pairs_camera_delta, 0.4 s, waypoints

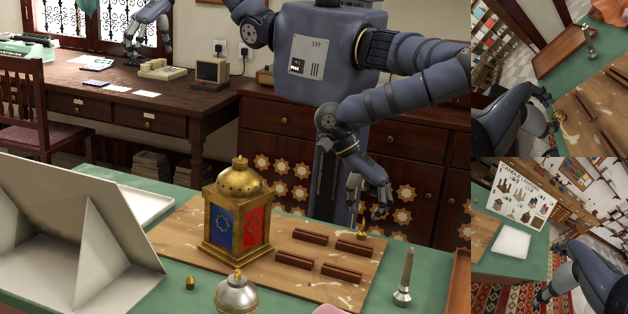R -221 -280 1434, -4 93 37, -69 24 -68, 96, tips 15 -12 123, 21 106 124, 4 106 125, -13 107 122, -28 104 102. L 291 121 1226, -4 93 37, -90 -19 39, 35, tips 16 -22 124, 24 -72 126, 6 -71 125, -10 -40 66, -21 -39 60. Base. Camera 1433, 4 -93 -37

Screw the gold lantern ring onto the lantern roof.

R: position x=+0 y=+0 z=+0 rotation rx=+0.1 ry=+0.0 rz=+0.0 | L: position x=-1 y=+9 z=+5 rotation rx=-0.1 ry=+0.0 rz=+0.1 grip=-2 thumb thumb_x=-1 thumb_y=-2 thumb_z=+0 index index_x=+0 index_y=+3 index_z=+0 middle middle_x=+0 middle_y=+3 middle_z=+0 ring ring_x=+0 ring_y=-1 ring_z=-1 little little_x=+0 little_y=+0 little_z=+0 | base forward=+0 left=+0 turn_left=+0.0
